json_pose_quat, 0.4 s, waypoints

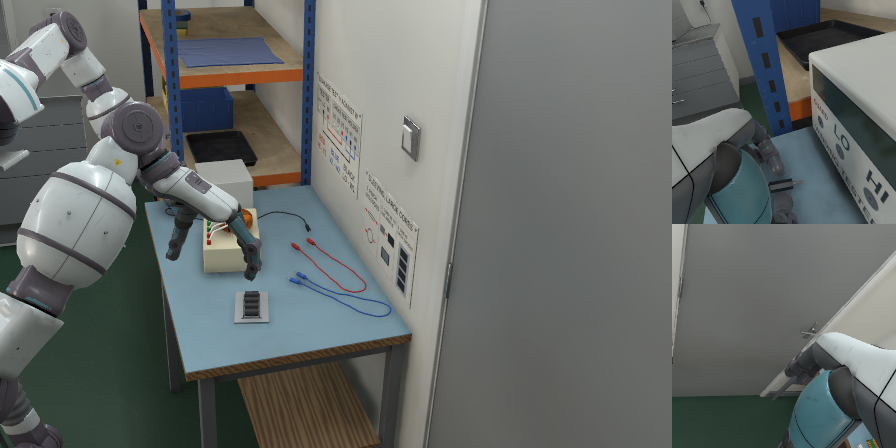R 655 -111 1304, 0 0 -100, 100 0 0, 119, tips 21 -13 152, 30 130 154, 6 130 155. L 107 889 802, 32 14 -94, 57 -82 7, 12, tips 24 -35 134, 27 -81 136, 9 -54 90. Base. Camera 1094 -1122 1974, -19 86 -48, 97 24 4
{"right": {"position": [0.655, -0.111, 1.304], "rotation": [0.001, -0.707, -0.707, -0.001], "gripper": 0.119, "thumb": [0.021, -0.013, 0.152], "index": [0.030, 0.130, 0.154], "middle": [0.006, 0.130, 0.155]}, "left": {"position": [0.107, 0.889, 0.802], "rotation": [0.019, -0.938, -0.299, -0.175], "gripper": 0.012, "thumb": [0.024, -0.035, 0.134], "index": [0.027, -0.081, 0.136], "middle": [0.009, -0.054, 0.090]}, "base": [0.000, 0.000, 0.000]}

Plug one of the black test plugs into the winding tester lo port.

{"left": {"position": [0.107, 0.889, 0.805], "middle": [0.009, -0.054, 0.093]}}
